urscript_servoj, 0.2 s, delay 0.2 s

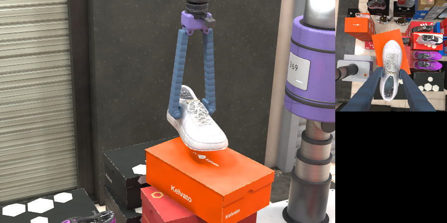R joints -15 40 112 -2 29 -70, 652 160 915, -1 -2 -100, 100 -6 0, 83. Torso joints 255. Camera 1371 1567 1598, -38 -83 -40, -91 40 2
servoj([-0.2639, 0.6921, 1.9478, -0.0369, 0.5109, -1.2147])
rq_move(143)
set_torso([0.255])

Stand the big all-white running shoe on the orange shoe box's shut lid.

servoj([-0.3584, 0.7450, 1.9057, 0.0094, 0.4956, -1.5031])
rq_move(156)
